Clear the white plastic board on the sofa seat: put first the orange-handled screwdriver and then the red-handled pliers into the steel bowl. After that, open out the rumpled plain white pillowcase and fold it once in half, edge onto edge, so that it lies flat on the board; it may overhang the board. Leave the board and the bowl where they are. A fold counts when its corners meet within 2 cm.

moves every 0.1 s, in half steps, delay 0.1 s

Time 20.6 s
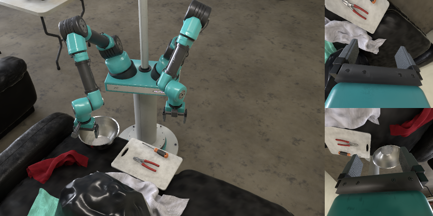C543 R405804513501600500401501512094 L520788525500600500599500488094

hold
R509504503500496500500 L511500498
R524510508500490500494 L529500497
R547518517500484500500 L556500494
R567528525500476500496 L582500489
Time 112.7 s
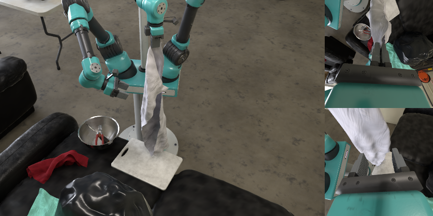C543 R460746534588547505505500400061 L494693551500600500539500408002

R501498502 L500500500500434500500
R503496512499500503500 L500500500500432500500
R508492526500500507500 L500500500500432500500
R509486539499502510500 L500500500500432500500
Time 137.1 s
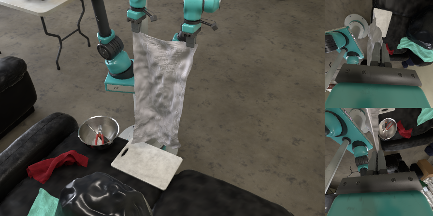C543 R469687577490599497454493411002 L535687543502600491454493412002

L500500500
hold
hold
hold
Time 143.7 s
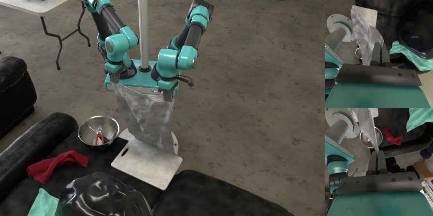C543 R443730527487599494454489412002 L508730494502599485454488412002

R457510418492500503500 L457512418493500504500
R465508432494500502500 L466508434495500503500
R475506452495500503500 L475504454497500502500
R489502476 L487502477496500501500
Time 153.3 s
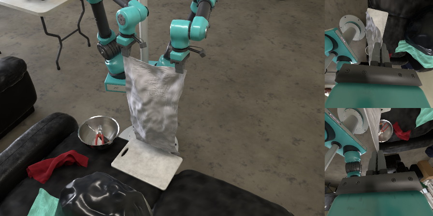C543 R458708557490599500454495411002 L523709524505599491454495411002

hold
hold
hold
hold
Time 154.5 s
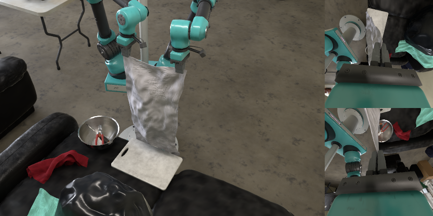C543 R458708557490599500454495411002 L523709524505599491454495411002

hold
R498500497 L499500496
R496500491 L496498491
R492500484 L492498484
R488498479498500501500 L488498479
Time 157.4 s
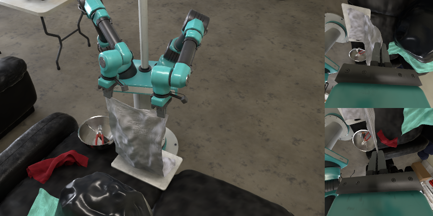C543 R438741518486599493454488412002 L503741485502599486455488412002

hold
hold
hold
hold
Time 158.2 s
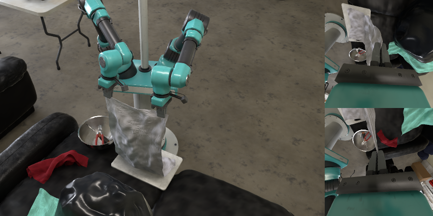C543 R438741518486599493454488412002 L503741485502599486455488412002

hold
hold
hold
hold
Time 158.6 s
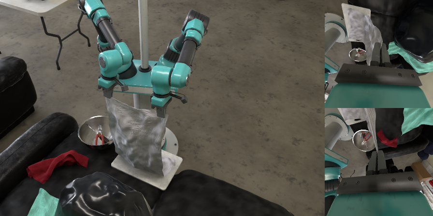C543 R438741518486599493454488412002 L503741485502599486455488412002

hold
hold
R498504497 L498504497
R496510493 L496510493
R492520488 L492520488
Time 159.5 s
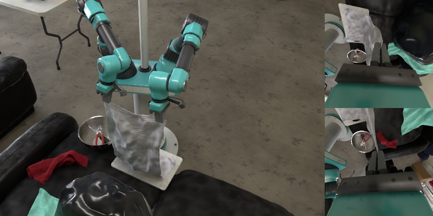C543 R435748514486599493454488412002 L500749481502599485454487412002

R478562467497500499500 L478562467498500501500
R475572462497500499500 L475570462
R473576460497500502500 L473576460497500502500
R472578458 L472580458
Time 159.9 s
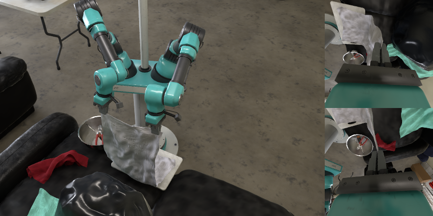C543 R430763507486599492454486412002 L496763473501599484455486412002

R472580458 L471578457
R471582457497500499500 L471580457497500499500
R471582457496500501500 L471582457496500501500
R473580460 L473582460
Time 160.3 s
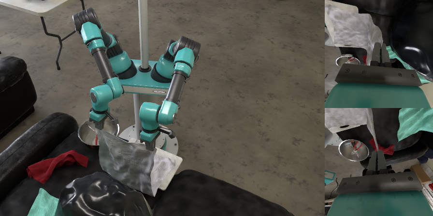C543 R425778498485598491454485412002 L490778465501599483455485412002

R477584465498500501500 L477584465498500501500
R485588484 L485586481
R494592502 L494592499
R508586523500500500500 L508588523501500497500
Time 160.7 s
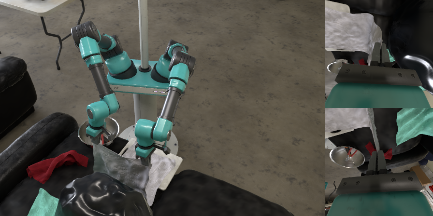C543 R420799492485598490454484413002 L485799458500598482455484412002

R519580543504500499500 L518580541
R527576554 L524574554503500498500
R527572559504500499500 L529572558505500497500
R528568561506500498500 L529570558
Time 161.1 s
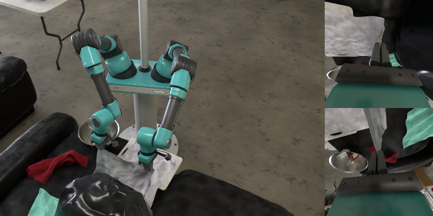C543 R424816501485598492454486412002 L489817467502599483454486412002

R528570561 L527570559503500498500
R528570561503500498500 L528570561505498497500
R527570559506500498500 L527570559504498495500
R527570559 L528570561504500495500
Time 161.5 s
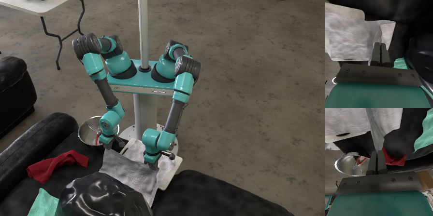C543 R430832514485599496454489412002 L495832480505599486455490411002

R528570561503500498500 L528570561505500497500
R527568559505500497500 L529570558505500497500
R527564554 L525566553
R520552544504500499500 L522552543502500496500
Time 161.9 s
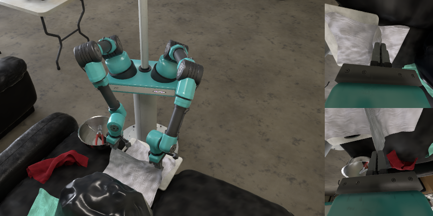C543 R435845525486599499454493412002 L501845491507599488454493411002

R513534530 L513534530
R506518516 L506518516502500499500
R502506506
hold
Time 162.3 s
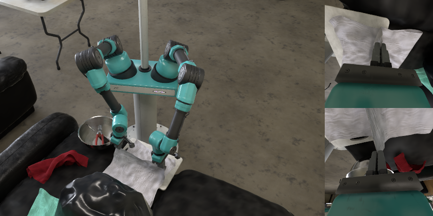C543 R438853532486599501454494411002 L504854499508599490454495411002

hold
hold
L500500500
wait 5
R510504515 L504504509
R523510535 L506508520
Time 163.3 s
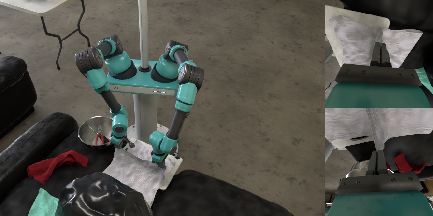C543 R439853533486599501454494411002 L504854499508599490454495411002

R537516559 L510514534
R545522576 L513520544
R549532581499504496500 L515530552503498501500
R546540577500508493500 L515538555505496504500
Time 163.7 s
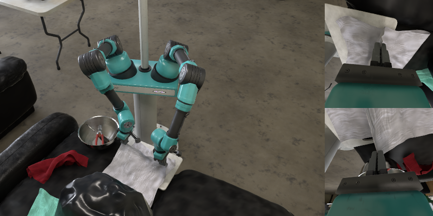C543 R448858548487599500453494412002 L507858508508599490455495411002

R541550569501514490500 L517546554506496506500
R533556557499516488500 L517550551507496507500
R530560552497518488500 L515554552510494508500
R528558549497518488500 L515552548509494506500
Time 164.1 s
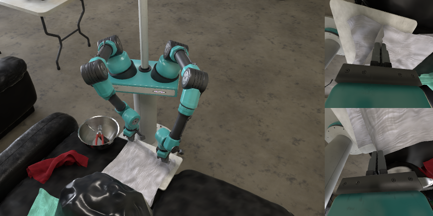C543 R456870562494600500443497418002 L510869520503600496458498409002

R522548541499514488500 L512544540506496506500
R515538531500510493500 L508532531505496504500
R509520518499506496500 L506516516504498502500
hold
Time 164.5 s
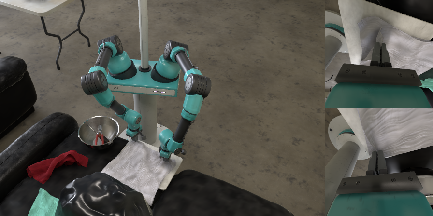C543 R460878568499600500437500422002 L512876526500600500460500408002

L500500500
L500500500
R500502500 L501502502
R503510508 L504510509
R508518516 L508518516
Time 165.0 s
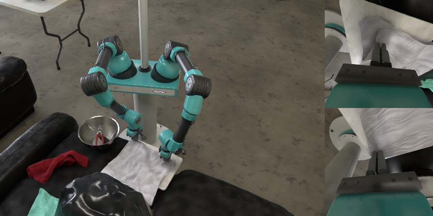C543 R460879569500600500437500423002 L512877527500600500460500408002

R512524521 L512524521
R512524521500500500510 L511524524500500500510
R508518519500500500504 L508518519500500500504
R505510511500500500506 L506512513500500500511
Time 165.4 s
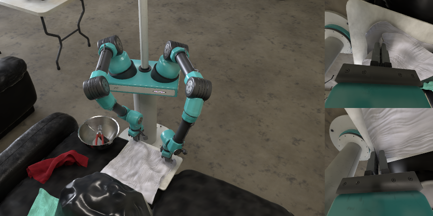C543 R462884573500600500437500423012 L515881532500600500460500408005

R504504507 L503504508
R503498505500500500510 L502496506500500500511
R503488505 L502484503
R505476504500500500513 L503472505500500500513
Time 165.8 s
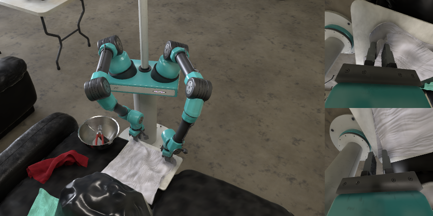C543 R463883575500600500437500423018 L515881533500600500460500408018

R509454506 L508450509
R517434511500500500522 L515430512500500500521
R522418512 L523420513
R528408513500500500524 L530418513500500500523
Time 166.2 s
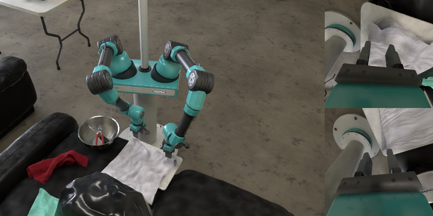C543 R466870577500600500437500423048 L518867535500600500460500408048

R528410513 L530424513
R526416514501500502513 L528430513500500500513
R521436510 L520446508
R514456507 L515464504
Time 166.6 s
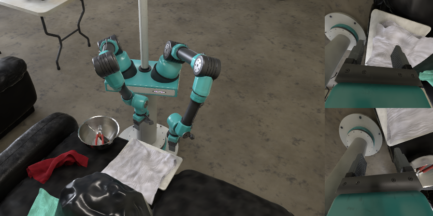C543 R471853579499600500437499423070 L524853538500600499460499408069

R507478503 L507482503
hold
hold
hold
R496510498499514503492
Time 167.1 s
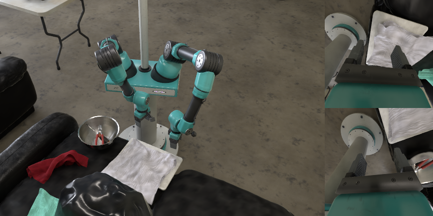C543 R472849580499600500437500423070 L525850538500600499460499408069

R491520497499532506476
R484532494497550509500
R477544494496568515468
R474550493495576518500
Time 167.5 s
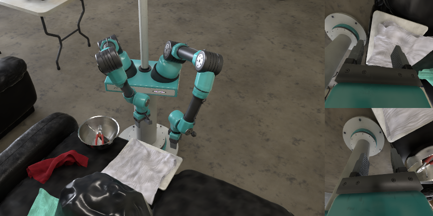C543 R470855579494600499417494444046 L525850538500600499460499408069

R474552493495580518469
R474554493495582518500
R472554490495580518476
R466556484497566517500
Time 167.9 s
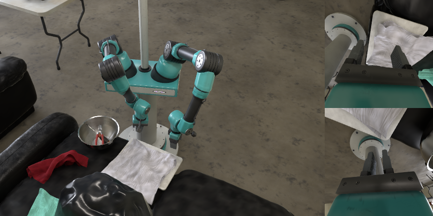C543 R465865578482598503402483494015 L525850538500600499460499408069

R463558477496548512500
R465552473497528507500
R470544472499512503500
R473536474
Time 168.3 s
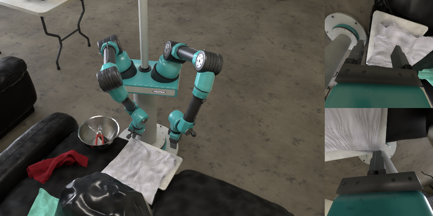C543 R456878572476597509409474532000 L525850538500600499460499408069

R477528479
R487516487
hold
hold
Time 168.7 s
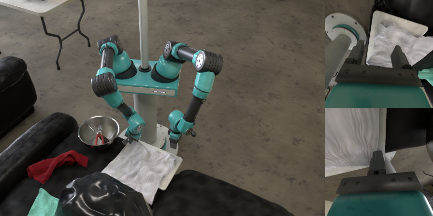C543 R453883568476597509409474532000 L525850538500600499460499408069

hold
R500502500
R502506499
R504510499
R504510499
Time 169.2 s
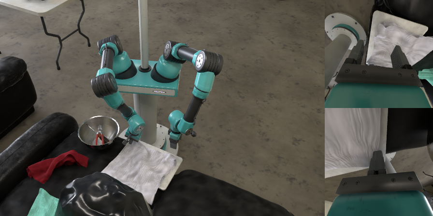C543 R453884568476597509409474532000 L525850538500600499460499408069

R502508499
hold
R500502500
R500502500
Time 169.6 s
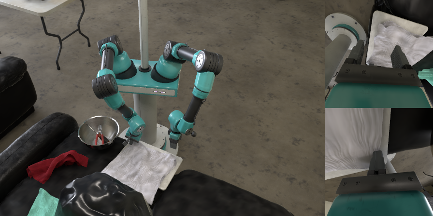C543 R453885568476597509409474532000 L525850538500600499460499408069

R501504502
R503504505
R506504508
R507504510
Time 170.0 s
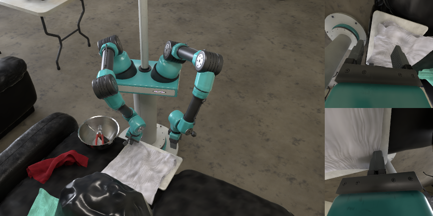C543 R454886569475597509409474532000 L525850538500600499460499408069

R508502512
R506502513
R505504511
R507502510
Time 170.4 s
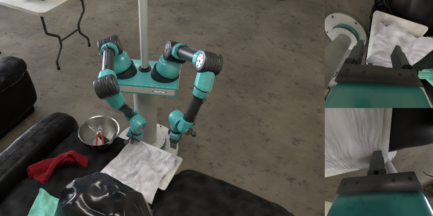C543 R455886571475597509409474532000 L525850538500600499460499408069

R506502508
hold
hold
hold
R499486503
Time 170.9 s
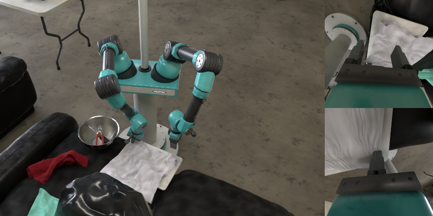C543 R456886572475597509409474532000 L525850538500600499460499408069

R502468503500500500511
R514452507498498494500
R529442514498494489532
R545438521496490483500
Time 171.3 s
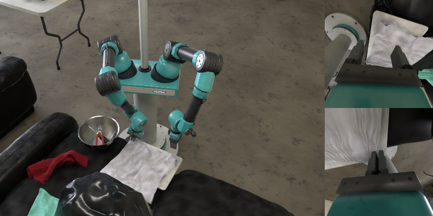C543 R457880573477597508408476532009 L525850538500600499460499408069

R557436527495490477533
R559438531495490477500
R558442529495490477524
R546456522496492483500
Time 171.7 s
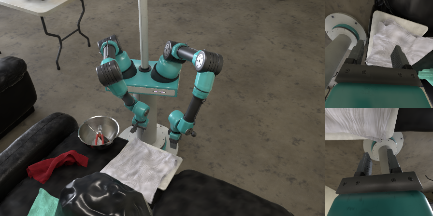C543 R470864579493600502403492525050 L525850538500600499460499408069

R530470516497494488500
R516486509
hold
hold
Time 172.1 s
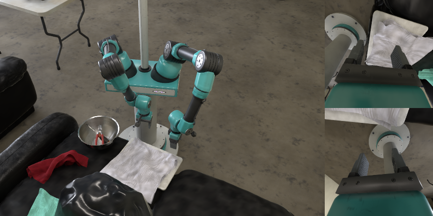C543 R475859582500600500402500521060 L525850538500600499460499408069

R500500500
R500500500500498500497
R498504497500488500500
R493510493500476500494
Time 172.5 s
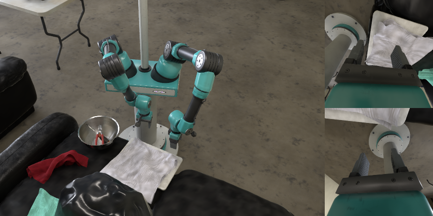C543 R475859582500600500402500518057 L525850538500600499460499408069

R489518488500458500500
R486524483498442501493
R483528482499432503500
R482530481499428503493
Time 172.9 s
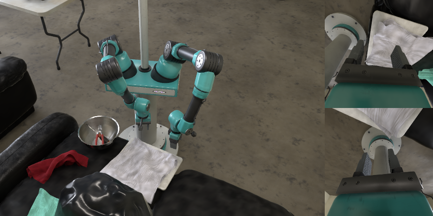C543 R473863579499600500401499485044 L525850538500600499460499408069

R481530479498426501500
R481532479498426501495
R482540481499432503500
R485550481499444503500
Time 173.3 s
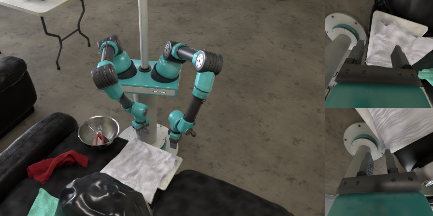C543 R468871574498600498428498431032 L525850538500600499460499408069

R488552486500466500500
R492550488500486500500
R496542491
R498536494
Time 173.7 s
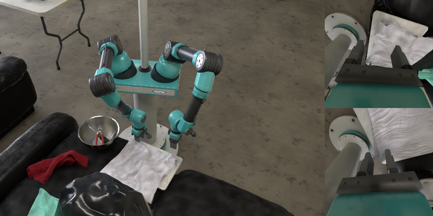C543 R466882571498600498440498420032 L525850538500600499460499408069

R498520497
hold
hold
hold
R499502498
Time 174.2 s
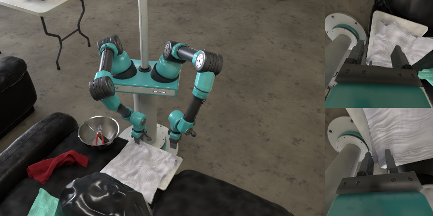C543 R466885571498600498439498421032 L525850538500600499460499408069

R496506493
R496508493
R498506497
hold
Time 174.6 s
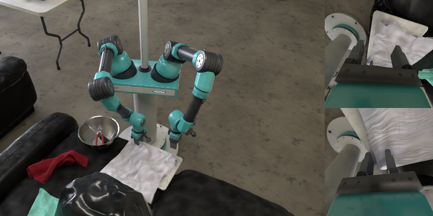C543 R466886570498600498439497421032 L525850538500600499460499408069

R498502501
R497502499500500500492
R498502497
R497502495500500500490
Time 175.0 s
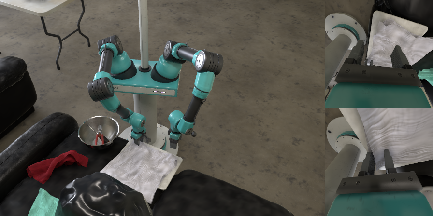C543 R465886569498600498439497421024 L525850538500600499460499408069

R497502495
R497502495500500500491
R497502495
R497502495500500500495
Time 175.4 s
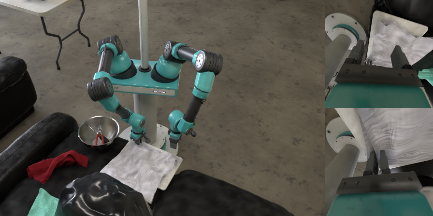C543 R464886568498600498439497420008 L525850538500600499460499408069

R496504493
R496502493
R496502493
R497502495
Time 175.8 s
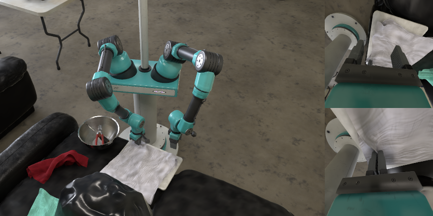C543 R463886567498600498439497420002 L525850538500600499460499408069

hold
hold
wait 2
R501484497493500504500
R501466494485500510500
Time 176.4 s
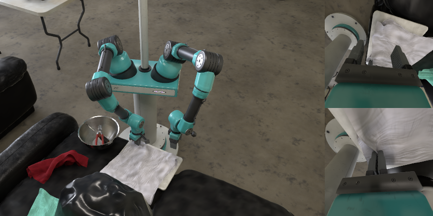C543 R463886567498600498439497421002 L525850538500600499460499408069

R505456497477500515500
R510458501473500520500
R516472506471500522500
R520492513471500522500
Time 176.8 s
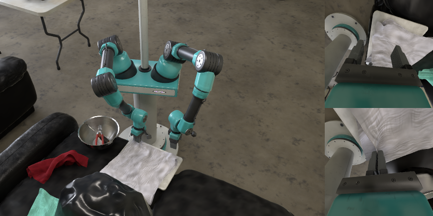C543 R465877566485597480441475423002 L525850538500600499460499408069

R522512519474500519500
R523522521478500517500
R518528517483500514500
R513528513489500509500
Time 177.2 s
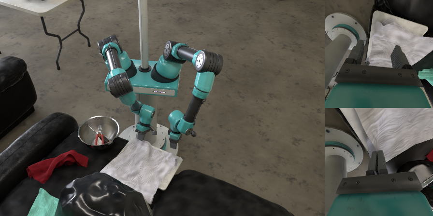C543 R469880570473589463446454429002 L525850538500600499460499408069

R507516507
R502504503498500501500
R500500500
hold
